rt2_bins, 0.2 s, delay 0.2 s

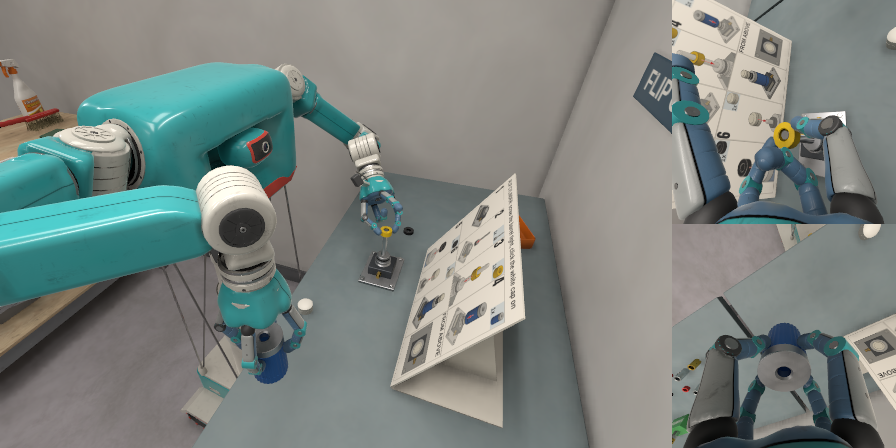R 399 -345 1081, 1 0 -100, 93 37 1, 44, tips 0 -28 123, 28 0 123, 0 30 123, -29 0 123. L 425 83 993, 54 -60 -59, -74 -68 2, 23, tips 0 19 123, 98 0 106, 0 -17 124, 17 0 79. Base. Camera 611 -556 1481, -36 73 -58, 90 44 0

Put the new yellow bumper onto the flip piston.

0 128 128 128 128 128 128 196 128 128 128 128 128 128 128 128 128 128 128 128 129 128 109 128 128 128 239 128 128 128 128 128 128 128 128 128 128 128 128 128 128 128
